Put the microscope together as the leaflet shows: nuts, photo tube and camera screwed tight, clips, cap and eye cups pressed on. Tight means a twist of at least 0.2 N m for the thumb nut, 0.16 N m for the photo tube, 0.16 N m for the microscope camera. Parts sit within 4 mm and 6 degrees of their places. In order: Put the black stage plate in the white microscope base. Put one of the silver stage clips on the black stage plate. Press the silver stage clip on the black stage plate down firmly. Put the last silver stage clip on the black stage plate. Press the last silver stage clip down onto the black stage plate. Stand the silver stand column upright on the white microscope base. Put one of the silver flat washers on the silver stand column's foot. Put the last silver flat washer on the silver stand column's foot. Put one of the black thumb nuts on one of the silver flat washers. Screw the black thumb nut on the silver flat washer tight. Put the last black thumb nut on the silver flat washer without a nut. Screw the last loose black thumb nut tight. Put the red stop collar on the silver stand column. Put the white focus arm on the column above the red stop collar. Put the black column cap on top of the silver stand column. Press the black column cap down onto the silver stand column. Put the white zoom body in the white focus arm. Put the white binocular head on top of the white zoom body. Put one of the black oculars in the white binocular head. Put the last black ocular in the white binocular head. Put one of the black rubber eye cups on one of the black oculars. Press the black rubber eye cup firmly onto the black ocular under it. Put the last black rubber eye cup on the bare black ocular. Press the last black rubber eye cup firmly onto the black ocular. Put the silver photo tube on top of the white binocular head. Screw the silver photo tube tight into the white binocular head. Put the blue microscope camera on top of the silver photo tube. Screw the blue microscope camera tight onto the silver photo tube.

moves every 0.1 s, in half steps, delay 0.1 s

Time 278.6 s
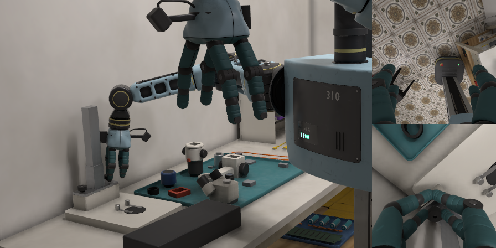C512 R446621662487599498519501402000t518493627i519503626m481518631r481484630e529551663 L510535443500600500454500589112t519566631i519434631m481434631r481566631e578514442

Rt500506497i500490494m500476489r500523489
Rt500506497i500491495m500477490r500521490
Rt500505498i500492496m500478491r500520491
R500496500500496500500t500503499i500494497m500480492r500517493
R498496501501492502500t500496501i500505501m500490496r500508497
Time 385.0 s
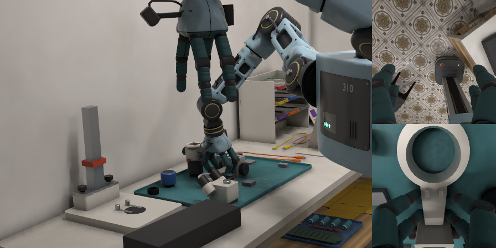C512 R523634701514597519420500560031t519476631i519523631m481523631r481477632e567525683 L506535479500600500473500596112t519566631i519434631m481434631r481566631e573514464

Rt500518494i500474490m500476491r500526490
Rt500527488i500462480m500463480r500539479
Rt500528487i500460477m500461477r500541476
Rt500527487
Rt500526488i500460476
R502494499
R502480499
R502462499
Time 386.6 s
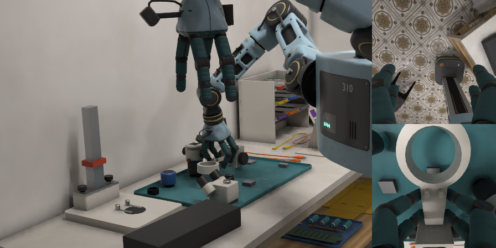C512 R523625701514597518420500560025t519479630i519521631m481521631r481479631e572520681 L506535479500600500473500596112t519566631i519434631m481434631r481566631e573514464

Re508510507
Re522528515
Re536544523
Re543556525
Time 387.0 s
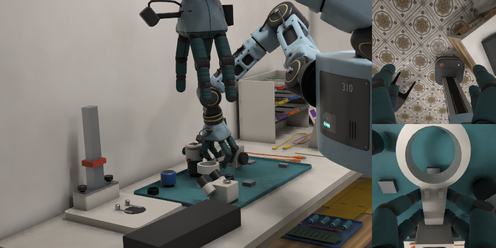C512 R523625701514597518420500560025t519479630i519521631m481521631r481479631e573522682 L506535478500600500473500596112t519566631i519434631m481434631r481566631e573514464

Re543562525
Re540564522
Re535564518
Re532566515
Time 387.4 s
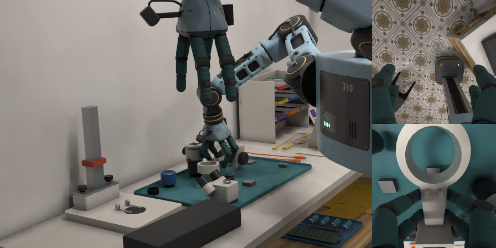C512 R523625701514597518420500560025t519479630i519521631m481521631r481479631e581531686 L506535479500600500473500596112t519566631i519434631m481434631r481566631e573514464

Re530568512
Re530570509
Re525568506
Re518552504
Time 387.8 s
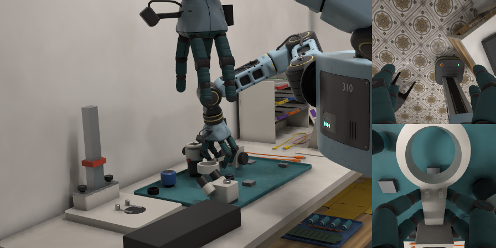C512 R523625701514597518420500560025t519479630i519521631m481521631r481479631e586542688 L506535479500600500473500596112t519566631i519434631m481434631r481566631e573514464

hold
hold
hold
hold
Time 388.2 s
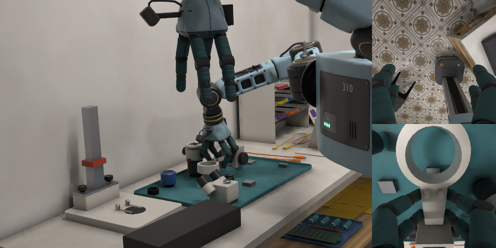C512 R523625701514597518420500560025t519479630i519521631m481521631r481479631e589549689 L506535479500600500473500596112t519566631i519434631m481434631r481566631e573514464

R502472496
R498446491
R487414477502490499500
R473398460502480499500e494500502
R451400437502466499500
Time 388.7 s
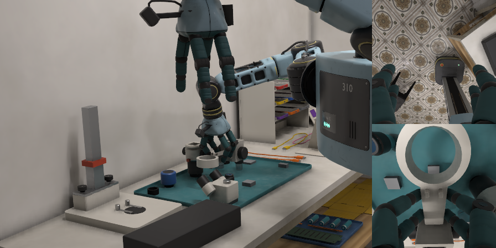C512 R522619700514597518419500559025t519479630i519521631m481521631r481479631e590548689 L506535479500600500473500596112t519566631i519434631m481434631r481566631e573514464

R429412419502456499500
R412434404502444499500
R404452395502438499500
R402466389503432500500
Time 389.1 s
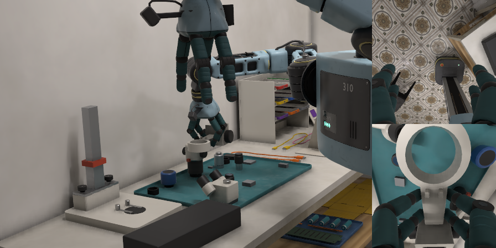C512 R511604688509597521408500539025t519479630i519521631m481521631r481479631e582549690 L506535479500600500473500596112t519566631i519434631m481434631r481566631e573514464

R401470387503430500500
R403466386501426502500
R404456387501424502500
R407438395501424502500
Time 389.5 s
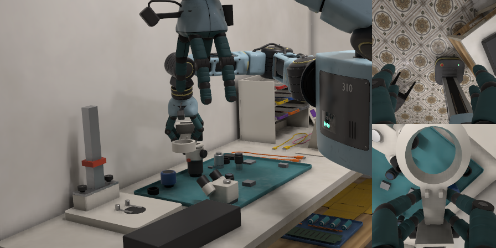C512 R494599670501597524400501500025t519479630i519521631m481521631r481479631e563550689 L506535479500600500473500596112t519566631i519434631m481434631r481566631e573514464

R415422404501424502500
R425400417501426502500
R436384431501430502500
R444368445502434503500e426480454
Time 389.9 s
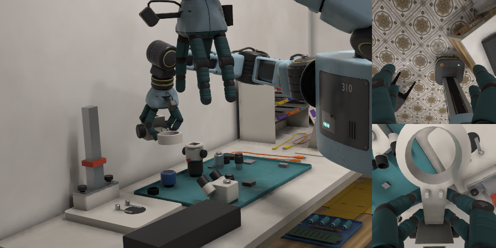C512 R478588654491597522410501457025t519479630i519521631m481521631r481479631e546552684 L506535479500600500473500596112t519566631i519434631m481434631r481566631e573514464

R450360456502440503500e433466454
R449358464502446503500e440442450
R444364468502454503500e447428445
R429388472502468503500e448428437
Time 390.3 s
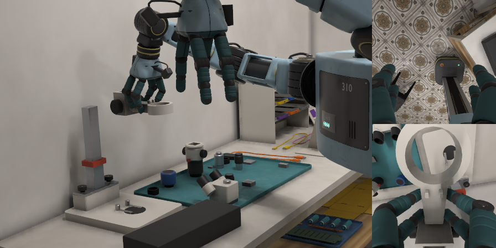C512 R468566646483597517431500428025t519479630i519521631m481521631r481479631e534548676 L506535479500600500473500596112t519566631i519434631m481434631r481566631e573514464

R417418476502482503500e446440428
R410468482t500525489m500461476e451466431
R413512487e460486442
R435538492
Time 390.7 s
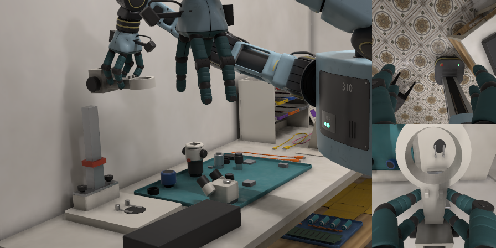C512 R455552642481597514442501418025t519479630i519521631m481521631r481479631e524537665 L506535478500600500473500596112t519566631i519434631m481434631r481566631e573514464

R463546496
R487534500
hold
hold
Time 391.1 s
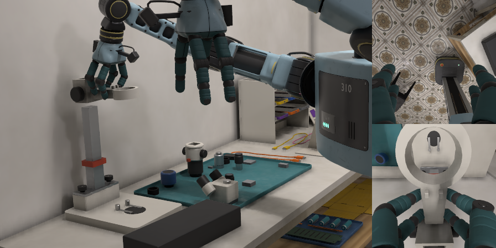C512 R446558641481597514442501418025t519479630i519521631m481521631r481479631e521538661 L506535479500600500473500596112t519566631i519434631m481434631r481566631e573514464

R503498498
hold
R503496498500500503500
hold
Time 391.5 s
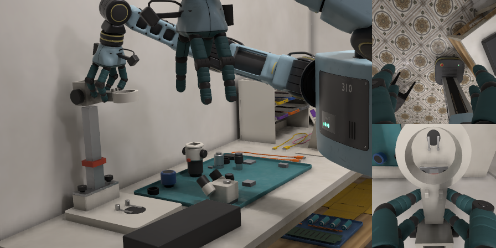C512 R446560641480597515442501418025t519479630i519521631m481521631r481479631e521538661 L506535478500600500473500596112t519566631i519434631m481434631r481566631e573514464

hold
hold
hold
hold
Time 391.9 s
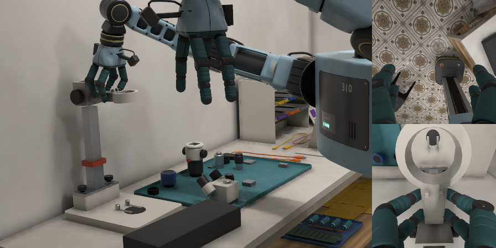C512 R446560641480597514442500418025t519479630i519521631m481521631r481479631e521539661 L506535479500600500473500596112t519566631i519434631m481434631r481566631e573514464

R505492496
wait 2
R508498497504498505500
R509502495506498508500
R509502495
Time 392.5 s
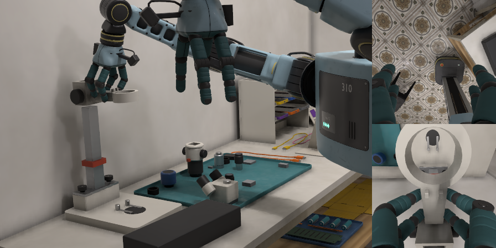C512 R446560641479597514442500418025t519479630i519521631m481521631r481479631e521539662 L506535479500600500473500596112t519566631i519434631m481434631r481566631e573514464

hold
hold
hold
R503500498
R502504499
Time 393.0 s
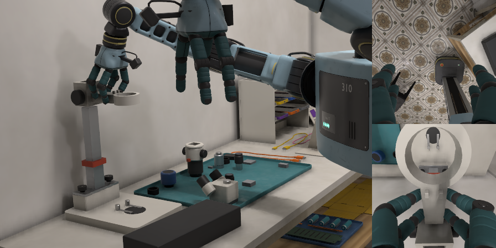C512 R446560640477596516443500418025t519479630i519521631m481521631r481479631e522539663 L506535479500600500473500596112t519566631i519434631m481434631r481566631e573514464

hold
hold
hold
R504494499
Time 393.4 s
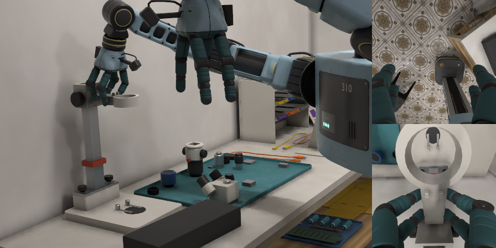C512 R446562641477596516443500418025t519479630i519521631m481521631r481479631e522540663 L506535479500600500473500596112t519566631i519434631m481434631r481566631e573514464

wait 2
R504496499
R505498496498500501500
R505502496
R505506496
R505508496501500502500t500524490i500460475
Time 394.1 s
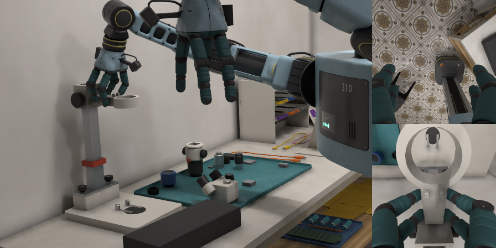C512 R446562641477596515443499418025t519479630i519521631m481521631r481479631e522540663 L506535479500600500473500596112t519566631i519434631m481434631r481566631e573514464

R503510498
hold
hold
hold
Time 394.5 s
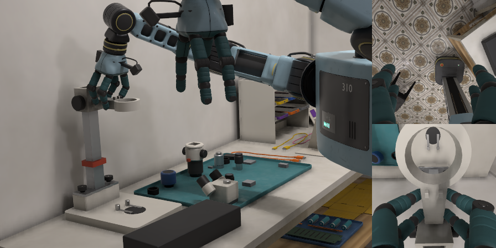C512 R446564641477596516443500418025t519479630i519520630m481520631r481479631e523541664 L506535479500600500473500596112t519566631i519434631m481434631r481566631e573514464

hold
R502506496498498497500
R502518496495498494500
R502534496493500491500
R500544497491500489500
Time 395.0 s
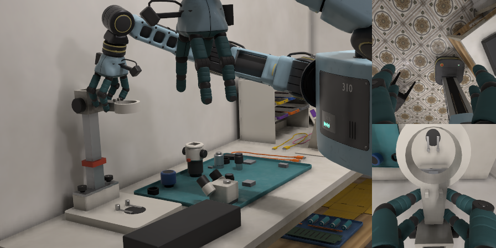C512 R446567641479597514443500418025t519479630i519520630m481520630r481479631e522542664 L506535479500600500473500596112t519566631i519434631m481434631r481566631e573514464

R501558494
R501568494495500494500
R502574496
R503574498
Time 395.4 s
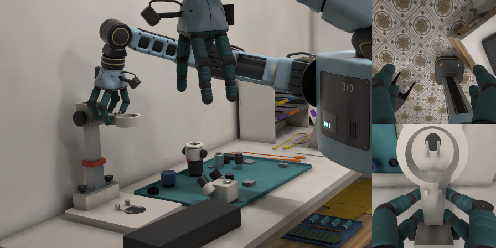C512 R446576641483598512443500418025t518479630i519520630m481520630r481479631e522545665 L506535479500600500473500596112t519566631i519434631m481434631r481566631e573514464

R503574498e506522511
R503574498499498498500e509518511
R503572498500498503500e510516513
R502566496502498506500
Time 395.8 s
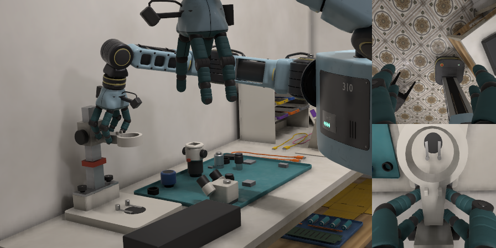C512 R446589641483598512443500418025t518479630i519520630m481520630r481479631e524549667 L506535479500600500473500596112t519566631i519434631m481434631r481566631e573514464

R502552496503500508500
R502538496
R503518498501500504500
R503506498
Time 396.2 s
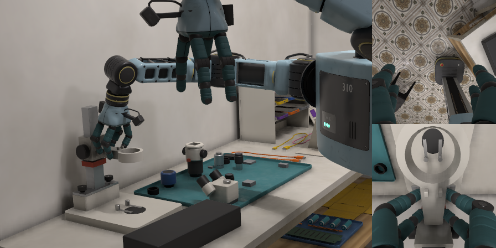C512 R446598640479597514443500418025t519479630i519520630m481520630r481479631e525551669 L506535479500600500473500596112t519566631i519434631m481434631r481566631e573514464

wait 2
R502500496t500520493i500469484m500470485r500532484
Rt500507498i500488496m500489496r500512496
Rt500499500i500501500m500501500r500499500
Rt500497500i500503500m500503500r500497500
Rt500496500i500505500m500505500r500496500
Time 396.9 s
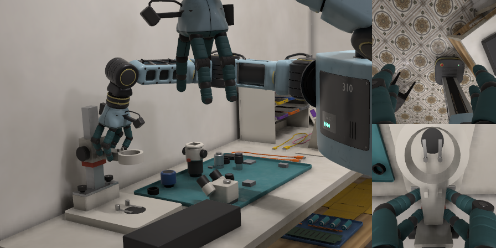C512 R446599640479597514443499418028t519477631i519521631m481521630r481477631e526552669 L506535479500600500473500596112t519566631i519434631m481434631r481566631e573514464

R502498499t500491500i500511500m500511500r500491500
Rt500490500i500509500m500509500r500491499
Rt500495500r500494499
Rr500498500
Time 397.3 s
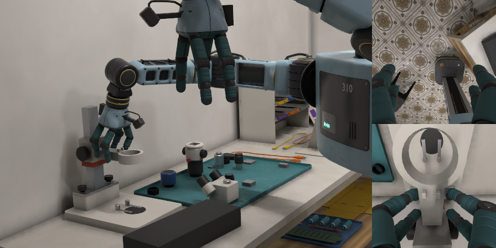C512 R446599640479597514443499418045t519468631i519529631m481529630r481469631e526552669 L506535478500600500473500596112t519566631i519434631m481434631r481566631e573514464

R503498500t500501500r500501500
Rm500501501
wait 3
R506492498
R512476493
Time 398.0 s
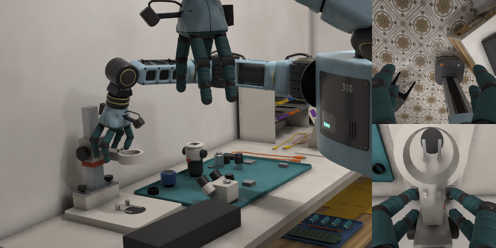C512 R446599640479597514443499418048t519467631i519532631m481532631r481468631e526552669 L506535478500600500473500596112t519566631i519434631m481434631r481566631e573514464

R519458488
R523448484
R523448484
R519462488
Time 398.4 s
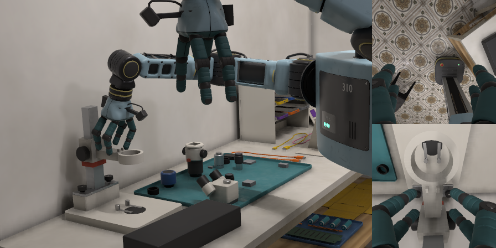C512 R449593638478597514443499418048t519467631i519532631m481532631r481468631e527551670 L506535478500600500473500596112t519566631i519434631m481434631r481566631e573514464

R511480494500500497500
hold
hold
hold
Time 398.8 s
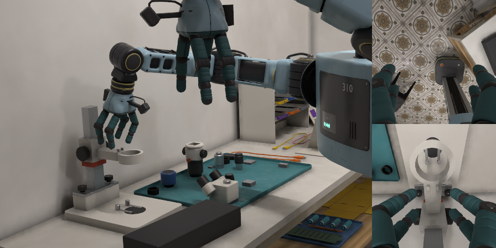C512 R450589637479597514443500418048t519467631i519532631m481532631r481468631e527549670 L506535478500600500473500596112t519566631i519434631m481434631r481566631e573514464

hold
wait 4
R519486511t500502500i500497500m500496499r500503500
R537476527500502500500t500506499i500491499m500490498r500509499
R562476556501510502500t500502500i500497500m500496499r500503500
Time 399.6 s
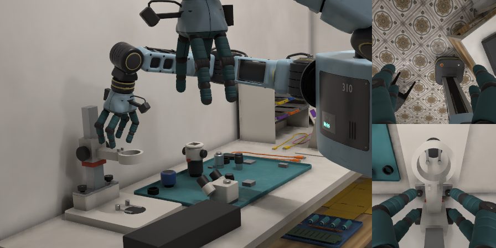C512 R451588638479597514443500418046t519468631i519531631m481531631r481469631e527549670 L506535478500600500473500596112t519566631i519434631m481434631r481566631e573514464

R578488583501518502500t500499501i500502501m500502501r500498501
R588502606501526502500t500498501m500505501r500496501
R590514620501532502500
R590522630504538502500
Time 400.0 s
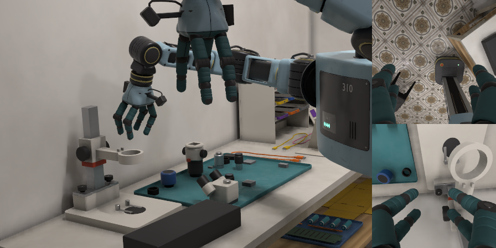C512 R464587652479596516435499424045t519469631i519530631m481530631r481470631e538551679 L506535478500600500473500596112t519566631i519434631m481434631r481566631e573514464

R591526635504542502500i500501500
R591528635506546501500
R589528633506548501500e602516527 Le498500501
R587528633506550501500
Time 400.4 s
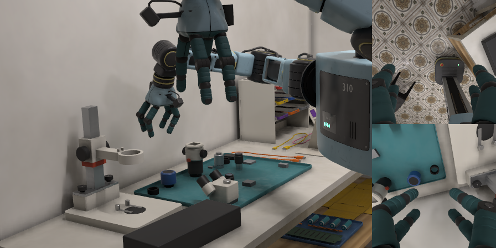C512 R478591674482596523419499441046t519469631i519531631m481531631r481469631e557553688 L506535478500600500473500596112t519566631i519434631m481434631r481566631e573514464

R587532633506552501500
R583534635506554501500
R585534637508554501500
R586532636508554501500e560508499
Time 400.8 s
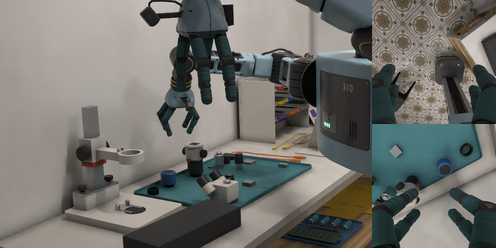C512 R492597697489595530405499468046t519469631i519531631m481531631r481469631e572555690 L506535479500600500473500596112t519566631i519434631m481434631r481566631e573514464

R588532634508554501500
R587534633507552499500
R584538633507552499500
R581542632507550499500
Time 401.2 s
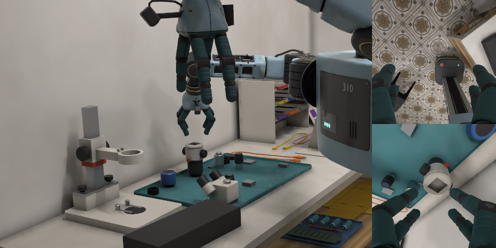C512 R506603720499594535400500498046t519469631i519531631m481531631r481469631e582556690 L506535478500600500473500596112t519566631i519434631m481434631r481566631e573514464

R580544631507546499500e509508498
R581546632507542499500
R581548632506540498500
R579552626506534498500
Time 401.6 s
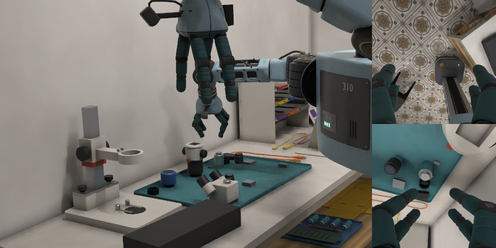C512 R520610742509593536403500524046t519469631i519531631m481531631r481469631e585557690 L506535479500600500473500596112t519566631i519434631m481434631r481566631e573514464

R571556617506530498500
R563556603507520499500
R556556591506512501500
R543550565
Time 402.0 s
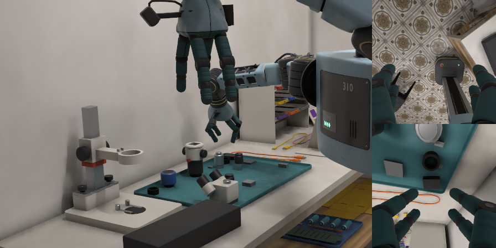C512 R531620761516592536408501540046t519469631i519531631m481531631r481469631e579558690 L506535479500600500473500596112t519566631i519434631m481434631r481566631e573514464

R528542542
R514526522
hold
hold
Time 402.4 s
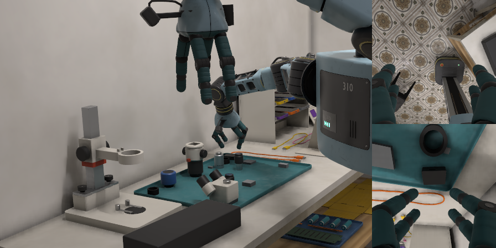C512 R536627769517592537409500541046t519469631i519531631m481531631r481469631e575559690 L506535479500600500473500596112t519566631i519434631m481434631r481566631e573514464

hold
hold
R501518494500498500500
R498536491500496500500
R500544490
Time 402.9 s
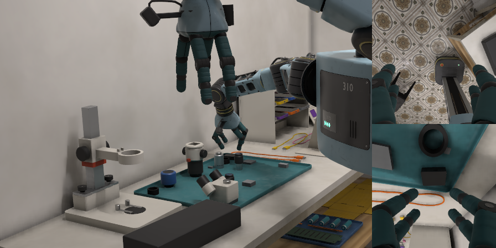C512 R536629769516591537408500540046t519469631i519531631m481531631r481469631e574560690 L506535478500600500473500596112t519566631i519434631m481434631r481566631e573514464

R501536494
R505522496
hold
hold
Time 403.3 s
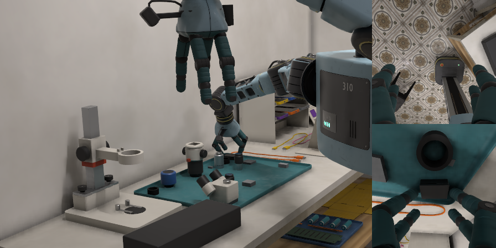C512 R536635768516591537408500539046t519469631i519531631m481531631r481469631e573561690 L506535479500600500473500596112t519566631i519434631m481434631r481566631e573514464

hold
R502498499
hold
Rt500505500i500495500m500495500r500505500
hold
Rt500505500i500494500m500495500r500505500
Rt500505500i500494500m500495500r500505500
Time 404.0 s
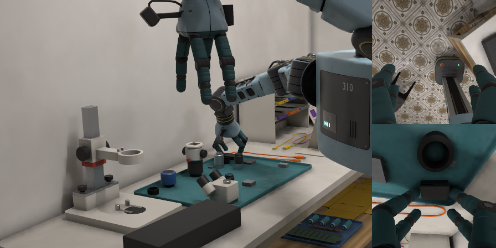C512 R536635768516591537408500539040t519472631i519528632m481528631r481472631e573561690 L506535478500600500473500596112t519566631i519434631m481434631r481566631e573514464

Rt500501500i500498500m500499500r500501500
Rt500511496i500482494m500484495r500516495
Rt500521492i500468486m500471488r500529487
Rt500524490i500463482m500468484r500532484
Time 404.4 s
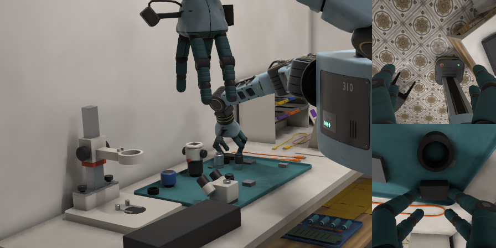C512 R536635768516591537408500539036t519474631i519527632m481523630r481478631e573561690 L506535478500600500473500596112t519566631i519434631m481434631r481566631e573514464

Rt500521492i500467485m500482491r500518491
Rt500517494i500471489m500495498r500505498
R502496499t500513496i500477492m500500501r500500501
R502484499t500512497i500479493m500502501r500498501
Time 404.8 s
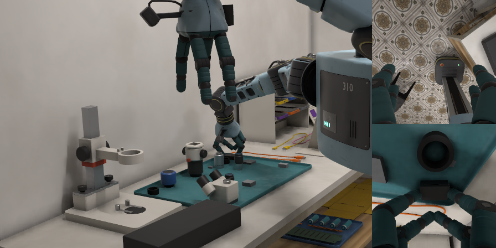C512 R536635768516591537408500539034t519475630i519526631m481506625r481494625e573561690 L506535478500600500473500596112t519566631i519434631m481434631r481566631e573514464

R503472498t500511497i500481494m500503501r500497501
R504462499i500482494m500503501
R504462499t500510498i500483495r500498501
R503472500i500482495
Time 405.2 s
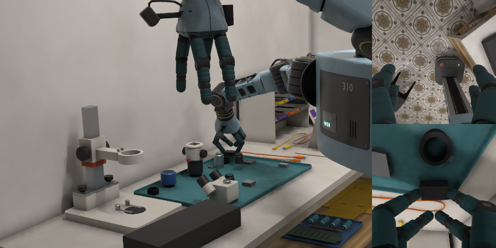C512 R536631768516592537408500539035t519475630i519526631m481509626r481491626e574560690 L506535478500600500473500596112t519566631i519434631m481434631r481566631e573514464

R502484499t500511497i500481494r500500501
Rm500499500r500501500
hold
hold
R501480494i500482494m500501500r500499500
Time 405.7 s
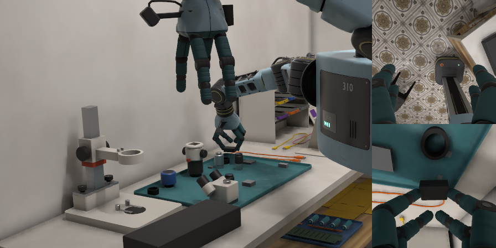C512 R536628768516591537408500539035t519475630i519526631m481509626r481491627e575559690 L506535479500600500473500596112t519566631i519434631m481434631r481566631e573514464

R496458488500498500500
R485432474500496500500t500510498i500483495m500502501e524490501
R469416458500492500500
R453410437500484500500t500511497i500482494m500499500
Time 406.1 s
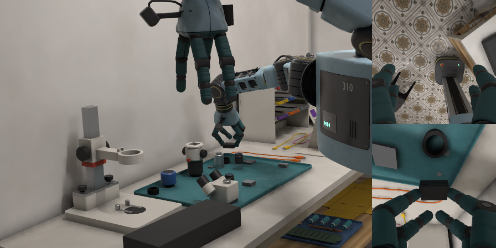C512 R535623766516592537408500538035t519475630i519526631m481510627r481491627e578558690 L506535479500600500473500596112t519566631i519434631m481434631r481566631e573514464

R437412420500478500500
R423424405499472498500
R414434397499466498500
R409448391499462498500
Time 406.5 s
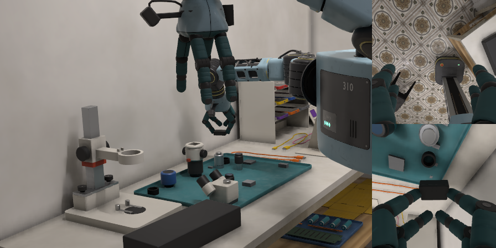C512 R525609755511591539404500528035t519475631i519526631m481509627r481490627e583555690 L506535478500600500473500596112t519566631i519434631m481434631r481566631e573514464

R408458386498460501500i500483495m500501500e486502501
R407468382498458501500
R407476382498456501500
R405478382499454498500
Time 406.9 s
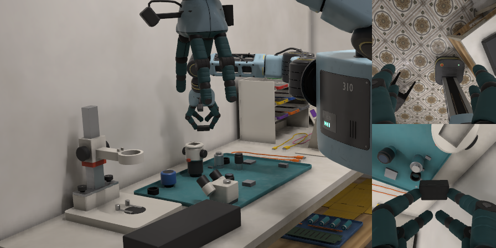C512 R509601737503591541400500506035t519475631i519526631m481510627r481490627e581555690 L506535478500600500473500596112t519566631i519434631m481434631r481566631e573514464

R406480383499452498500
R406476383497450500500i500482495m500499500r500501500
R406472383498450501500
R404466385498450501500
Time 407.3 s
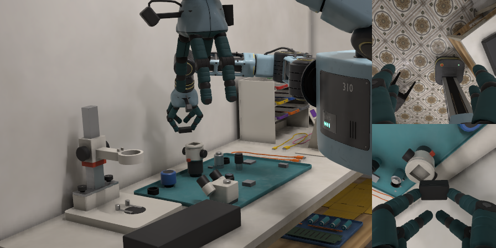C512 R493598718493591540402501479035t519475631i519526631m481510627r481490627e574554690 L506535478500600500473500596112t519566631i519434631m481434631r481566631e573514464

R405460386498452501500
R409452391500452500500
R410442395500454500500t500510497i500483495m500501500r500499500
R414436400500456500500
